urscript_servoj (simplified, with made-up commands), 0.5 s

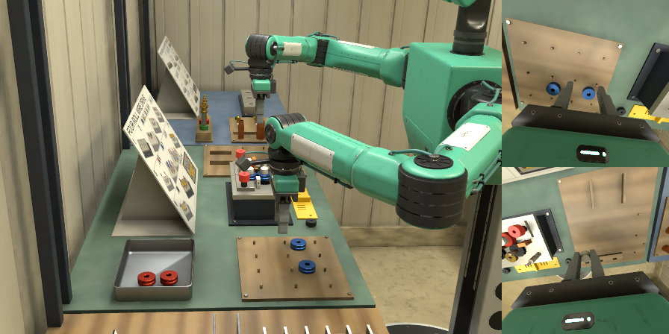R joints 91 51 -81 110 -86 99 -124, 542 -245 161, 0 0 -100, 6 -100 0, 19. L joints 85 57 -88 118 -94 89 -116, 509 261 74, 1 0 -100, 6 -100 0, 48. Torso joints 605. Base. Camera 613 1374 633, -3 -93 -36, -100 2 3
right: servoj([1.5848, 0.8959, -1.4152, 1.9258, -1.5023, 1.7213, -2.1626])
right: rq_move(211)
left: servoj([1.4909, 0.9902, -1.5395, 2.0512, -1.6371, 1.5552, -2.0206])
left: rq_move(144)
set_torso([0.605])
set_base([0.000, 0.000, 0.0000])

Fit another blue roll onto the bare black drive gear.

right: rq_move(255)
left: servoj([1.4310, 0.9917, -1.5612, 2.1721, -1.6979, 1.5199, -1.9031])
set_base([0.000, 0.000, -0.0004])
